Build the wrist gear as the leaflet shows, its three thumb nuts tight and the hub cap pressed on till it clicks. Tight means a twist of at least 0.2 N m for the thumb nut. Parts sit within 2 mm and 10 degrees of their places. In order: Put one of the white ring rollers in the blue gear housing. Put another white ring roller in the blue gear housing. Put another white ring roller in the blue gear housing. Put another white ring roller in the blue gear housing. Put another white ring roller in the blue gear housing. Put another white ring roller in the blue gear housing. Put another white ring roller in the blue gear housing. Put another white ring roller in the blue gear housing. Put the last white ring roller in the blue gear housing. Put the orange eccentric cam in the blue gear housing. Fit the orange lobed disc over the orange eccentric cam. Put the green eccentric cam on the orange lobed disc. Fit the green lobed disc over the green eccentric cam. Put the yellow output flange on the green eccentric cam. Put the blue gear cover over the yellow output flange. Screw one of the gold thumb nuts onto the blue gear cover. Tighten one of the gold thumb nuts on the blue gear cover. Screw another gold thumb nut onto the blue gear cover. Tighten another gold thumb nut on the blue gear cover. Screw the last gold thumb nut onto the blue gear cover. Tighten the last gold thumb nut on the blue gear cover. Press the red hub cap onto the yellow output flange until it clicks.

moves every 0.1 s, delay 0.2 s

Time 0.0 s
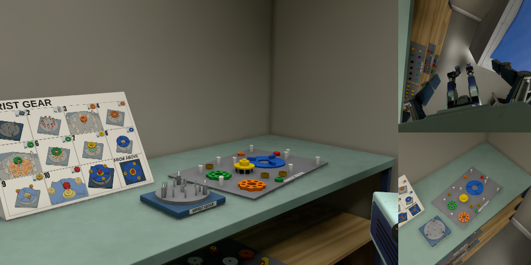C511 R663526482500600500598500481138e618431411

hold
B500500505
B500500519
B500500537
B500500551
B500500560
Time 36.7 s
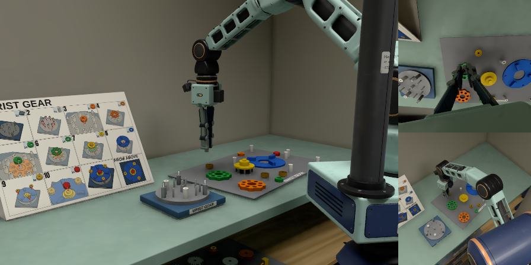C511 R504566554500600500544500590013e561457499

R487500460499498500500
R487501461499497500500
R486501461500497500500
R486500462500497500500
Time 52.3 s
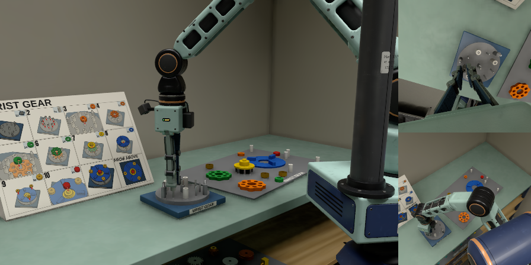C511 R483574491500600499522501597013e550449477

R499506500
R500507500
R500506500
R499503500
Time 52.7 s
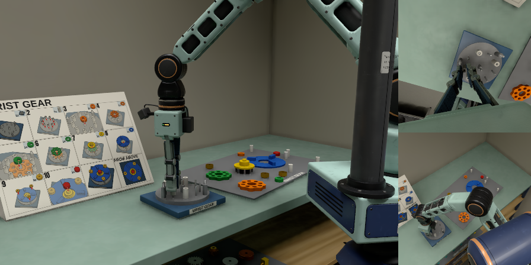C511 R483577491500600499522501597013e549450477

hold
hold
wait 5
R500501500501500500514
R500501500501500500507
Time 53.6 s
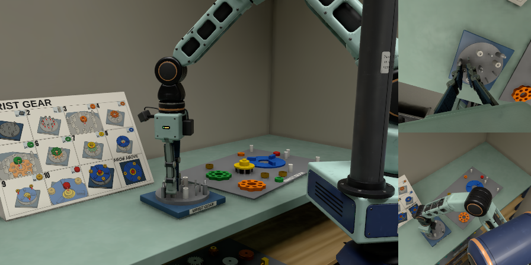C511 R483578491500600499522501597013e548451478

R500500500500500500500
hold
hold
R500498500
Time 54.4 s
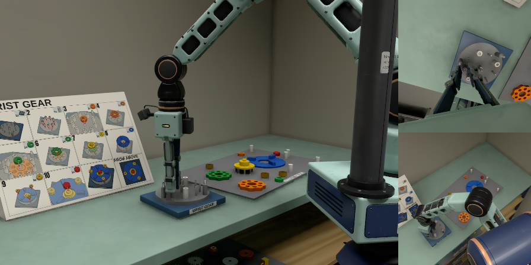C511 R483577491500600500522500597020e548451477

R499485500
R500489500
R500491500
R500495500
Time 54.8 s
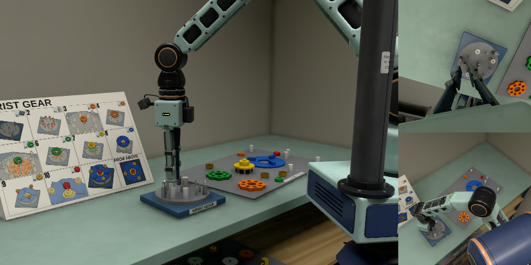C511 R483569491500600500522500597020e552447476

hold
hold
R505501504500500500510
R512500510
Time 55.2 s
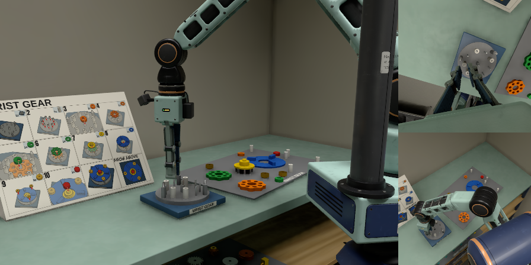C511 R483568491500600500522500597020e552447475

R521500517500499500500
R529500523
R533500528
R536499531500499500500
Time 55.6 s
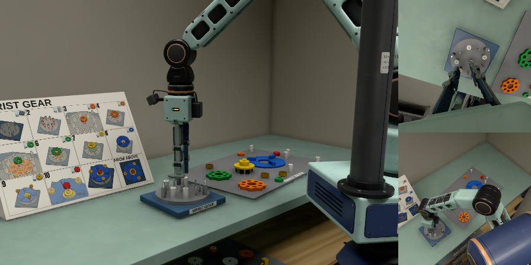C511 R491568498500600500521500598030e558445477

R536500529
R536500527500499500500
R536501528
R537500532500499499500
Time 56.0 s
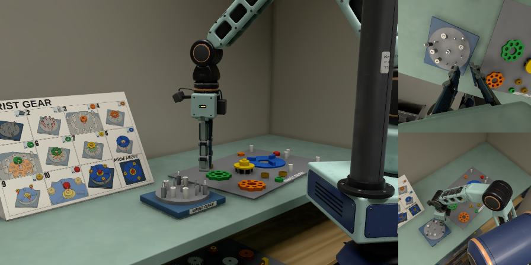C511 R505568510499600500520500598030e565442480

R538501532
R537501529
R537500529500499500500
R536499529
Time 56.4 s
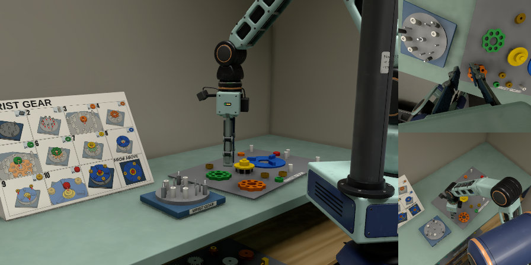C511 R522569523500600499519501598030e573440483

R535500529
R534500529501499499500
R534500528
R533501527
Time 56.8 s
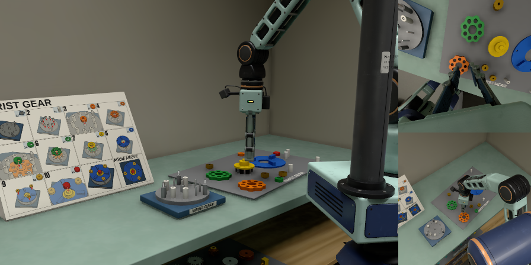C511 R538568536499600499518501598030e581440486

R532503526500499500500
R530506525
R530508525e507506512
R530508524
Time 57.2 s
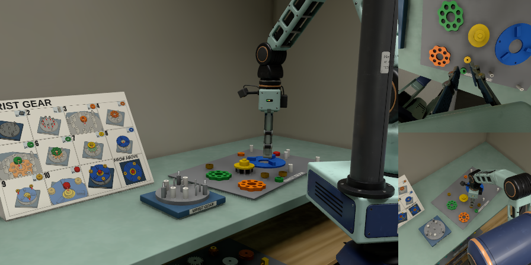C511 R552569547500600499516501599030e587441491

R529508523
R530509523501499500500
R525510520
R519511515
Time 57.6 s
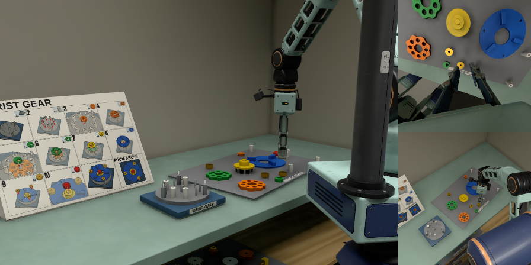C511 R567573559500600499516501599030e592446498

R510511509
R504513504500500499500
R501514502
R499514501
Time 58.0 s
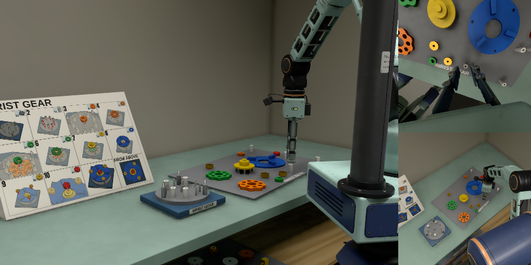C511 R572578564500600499515501599030e594448502

R499511500
R500507499
R500503500
hold
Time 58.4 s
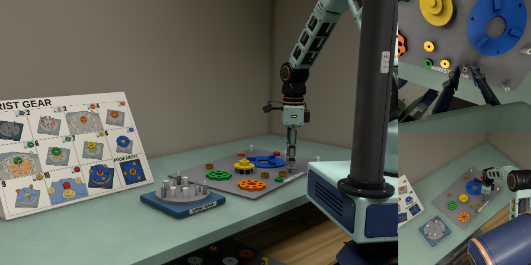C511 R572583564500600499515501599030e593451505

hold
R500500500
R500500500500500500480
hold
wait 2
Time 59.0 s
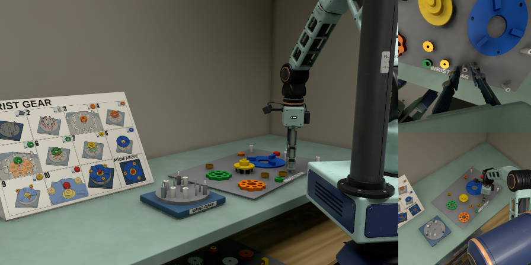C511 R572584564500600500515500599029e593452506

hold
hold
R500500500500500500497
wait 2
R500496500
R499491499
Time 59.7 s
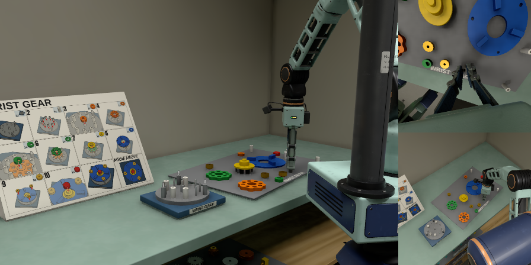C511 R572584564500600500515500599012e593452506

R497485498500499500500
R495481495500498500500
R489479489500496500500
R483478483500493500500
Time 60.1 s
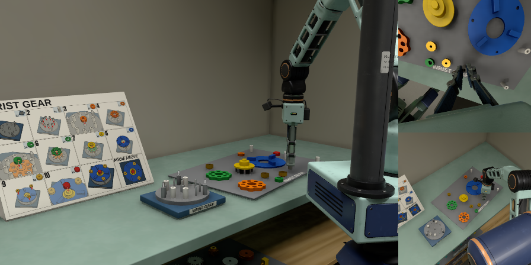C511 R572580564500600500515500599012e594450504

R476478477500490500500
R473480473499489500500
R470484472499489500500
R471490472500489500500
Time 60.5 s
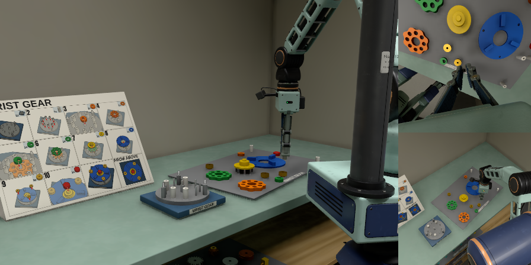C511 R565570557500600500505500600012e592443495

R469497471500490500500
R469501470499491500500
R466501470499490500500
R467499471499491500500
